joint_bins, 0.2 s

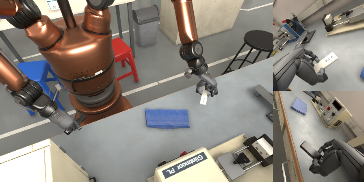R joints 4 49 -6 113 -61 -16 23, 486 -111 63, -8 12 -99, 85 53 0, 12, tips 14 22 91, 15 55 92, 5 38 52, -8 36 47. L joints 48 53 23 88 57 -24 -62, 565 458 59, 19 -17 -97, -68 -73 -1, 12, tips 14 -22 91, 15 -55 92, 5 -38 53, -8 -36 47. Torso joints 158. Camera 881 20 670, -59 21 -78, 38 92 -4

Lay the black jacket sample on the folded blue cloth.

97 134 108 135 178 117 115 0 128 128 128 128 128 128 128 128 128 128 128 128 122 127 120 127 132 149 108 0 128 128 128 128 128 128 128 128 128 128 128 128 128
